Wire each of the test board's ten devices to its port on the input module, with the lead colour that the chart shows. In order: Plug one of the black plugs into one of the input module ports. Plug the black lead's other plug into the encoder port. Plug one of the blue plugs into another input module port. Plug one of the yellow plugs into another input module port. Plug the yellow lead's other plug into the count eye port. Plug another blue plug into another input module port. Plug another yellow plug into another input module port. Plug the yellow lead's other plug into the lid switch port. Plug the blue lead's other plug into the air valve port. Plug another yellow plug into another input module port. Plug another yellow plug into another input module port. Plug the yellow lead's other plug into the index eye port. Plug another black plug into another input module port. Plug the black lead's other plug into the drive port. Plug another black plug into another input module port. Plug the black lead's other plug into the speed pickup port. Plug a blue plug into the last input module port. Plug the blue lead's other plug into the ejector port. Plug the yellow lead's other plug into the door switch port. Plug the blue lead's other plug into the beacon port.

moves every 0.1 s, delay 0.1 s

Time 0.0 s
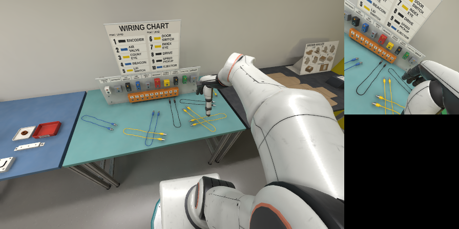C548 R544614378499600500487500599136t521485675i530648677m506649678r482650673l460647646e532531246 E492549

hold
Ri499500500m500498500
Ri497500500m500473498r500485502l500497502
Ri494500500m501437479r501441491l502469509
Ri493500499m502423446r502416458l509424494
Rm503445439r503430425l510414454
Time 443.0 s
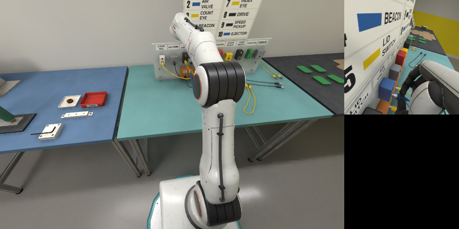C549 R544599449497593537600501507000t523552654i527580656m509564589r486561579l469559572e530545317 E492549

R500499504
R500499504
R500499504
R500499504
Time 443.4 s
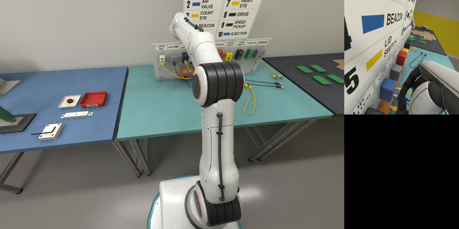C549 R544599450497593537600500507000t522552654i526580656m509564589r486561579l469559572e530546317 E492549

hold
R500499503
hold
R500499503
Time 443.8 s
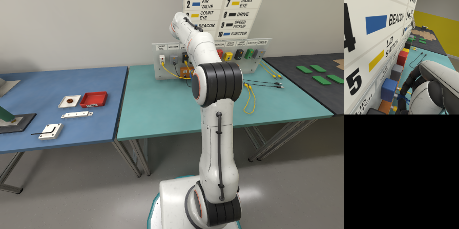C549 R544599451497593537600501507000t522552654i526580656m509564589r486561579l469559572e530546318 E492549

Rt506516493
hold
hold
R500499502
R500499500
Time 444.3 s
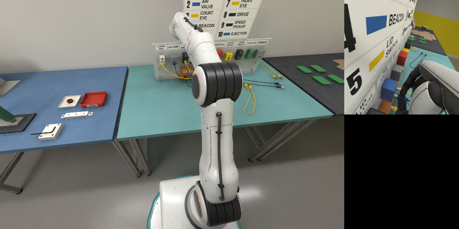C549 R544599451497593537600501507000t522552654i526580656m509564589r486561579l469559572e530546318 E492549

R501500499
R501500498
R501500498500500500500
R501500498
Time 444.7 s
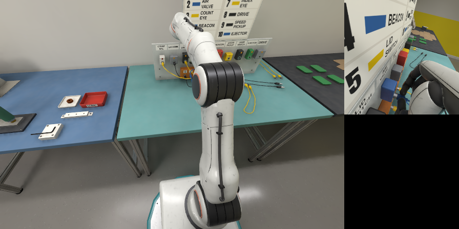C549 R544599450497593538600500508000t523552654i526580656m509564589r486561579l469559572e530545317 E492549

hold
hold
hold
hold
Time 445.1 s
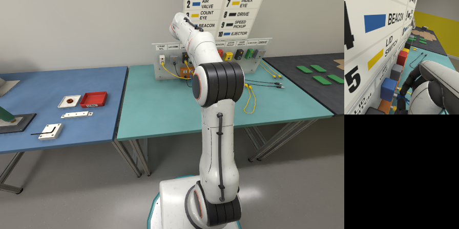C549 R544599450497593537600500508000t524552654i526580656m509564589r486561579l469559572e530545317 E492549

hold
hold
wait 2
R501500498
hold
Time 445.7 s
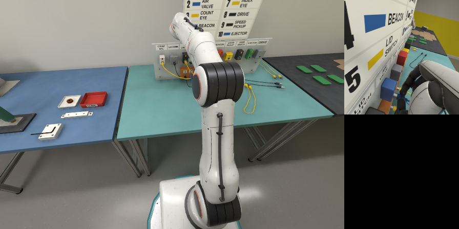C549 R544599450497593537600500508000t524552654i526580656m509564589r486561579l469559572e530545316 E492549

R502500498
R502500497
hold
hold
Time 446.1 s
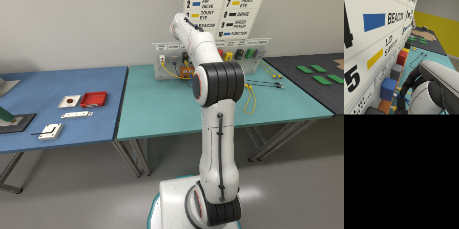C549 R544599450497593537600500508000t525551654i526579656m509564589r486561579l469559572e530545316 E492549

hold
hold
hold
R501499499500500500500
hold
hold
hold
R501499499
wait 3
Rt503512495i502489494
Rt501504499i501497499
Rt500499500i500501500
Rt500498500
Rt500498500i499502500
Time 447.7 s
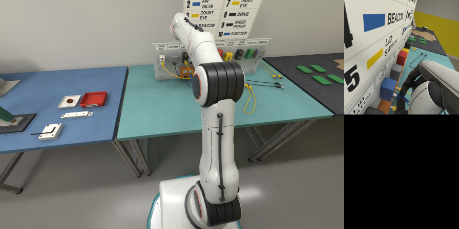C549 R544599450497593537600500508000t525550654i526580656m509564589r486561579l469559572e530545316 E492549

Rt500498500i499503500
Rt500494501i499508500m500499503r500499502l500499502
Rt500491502i499509500m500499508r500498506l500498505
Rt500494500i499506500m500497510r500498505l501496506
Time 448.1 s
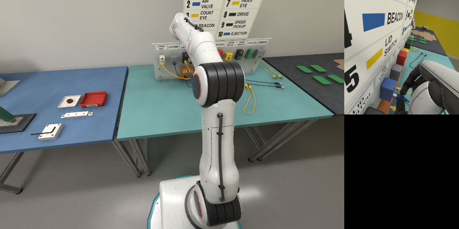C549 R544599450497593537600500508005t525547654i525584656m509563590r486560580l469559573e530545316 E492549

Rt500498499m500499510r500498509l501498507
Rt500501499m500500508l500500505
R500499499m500500503r500499506l500501504
Rm500501503l501500502
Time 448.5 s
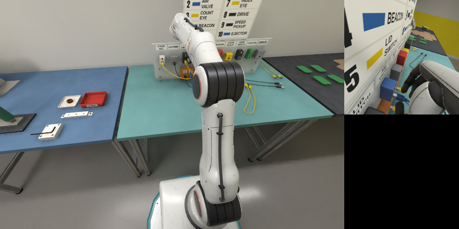C549 R544599450497593537600500508013t524542654i525590656m509561602r486557589l469556581e530545316 E492549

Rr500500503l501500502
Rl501499502
hold
hold
R501488495
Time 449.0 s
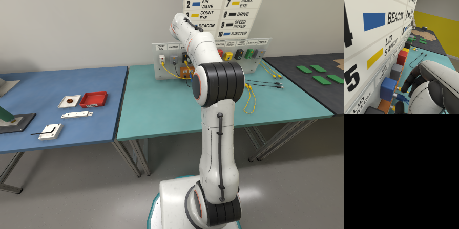C549 R544599450497593537600500508013t524542655i525590656m509562605r486557594l470556584e530545316 E492549

R503478491
R515477484501501500500
R529487479
R539495479500501500500
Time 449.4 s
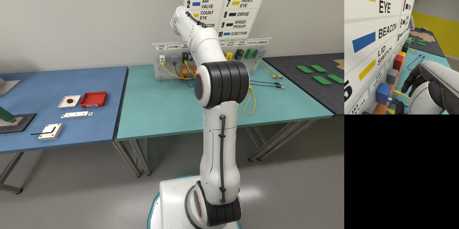C549 R549592445497592538600500507013t524542655i525590656m509562605r486557594l470555585e532541310 E492549

R544500481500502500500
R545502483
R544500483500502500500
R544499482
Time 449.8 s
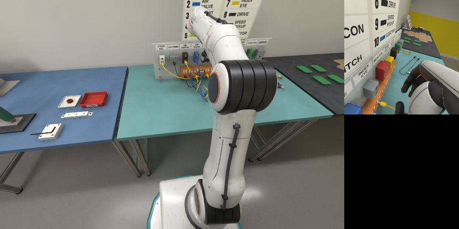C549 R567592437497592538600500506013t524542655i525590656m509562605r486557594l470555585e538537302 E492549

R544500482500502499500
R544505485500503499500
R543510490500504500500
R542516495500504500500
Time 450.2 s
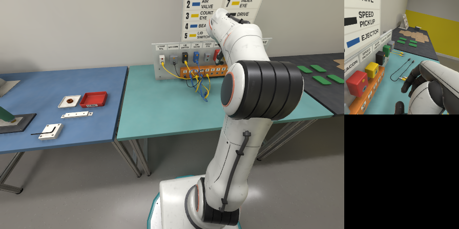C549 R587594431498592538600501502013t524542655i525590656m509562605r486557594l470555585e542536298 E492549

R541519497500504499500
R540518498500505499500
R541517499500505499500
R542518498500505499500
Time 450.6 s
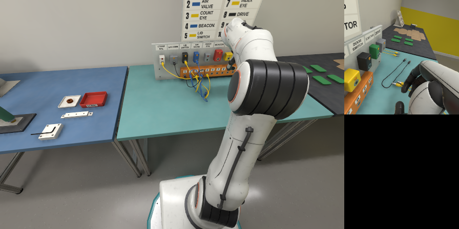C549 R605602430500592538600501496013t524542655i525590656m509562605r486557594l470555585e547538302 E492549

R542519495500505499500
R542520495501505499500
R541521497501505499500
R539524499500505499500
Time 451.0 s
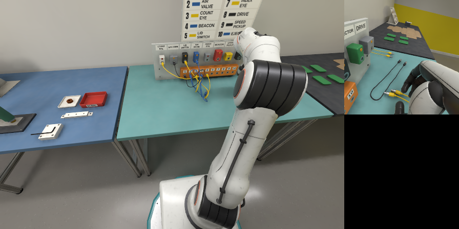C549 R624611428503592538599501490013t524542655i525590656m509562605r486557594l470555585e553541307 E492549

R533525501500505499500
R521524500501504499500
R509519499501503499500
R502510498
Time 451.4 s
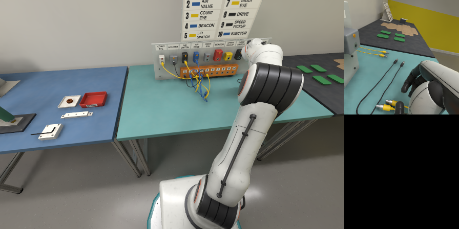C549 R636621428505593537599501484013t524542655i525590656m509562605r486557594l470555585e557545312 E492549

hold
hold
hold
hold
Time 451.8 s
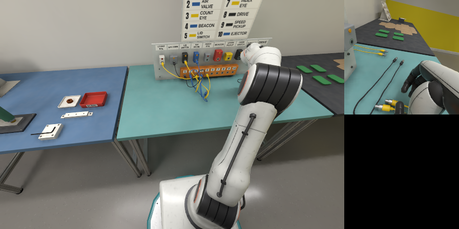C549 R637624428506592538599500483013t524542655i525590656m509562605r486557594l470555585e557545313 E492549

hold
R499499499
hold
R499499499
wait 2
R500500500
R501502500500498500500
R501503500500497500500
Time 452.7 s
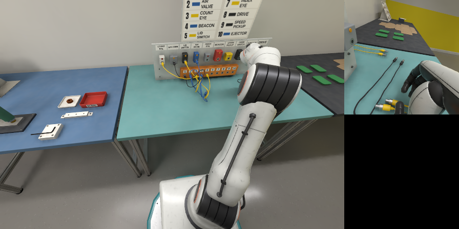C549 R637625429506592538599500484013t524542655i525590656m509562605r486557594l470555585e558545313 E492549

R502503500500497500500
R502504500500496500500
R502504499501496500500
R502503499501497500500
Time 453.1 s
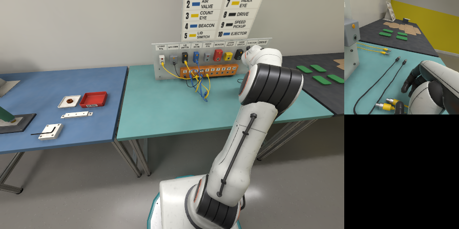C549 R638627429504593537599500489013t524542655i525590656m509562605r486557594l470555585e558545313 E492549

R501503499500497500500
R501504499500497500500
R501505499
R502504499500498500500
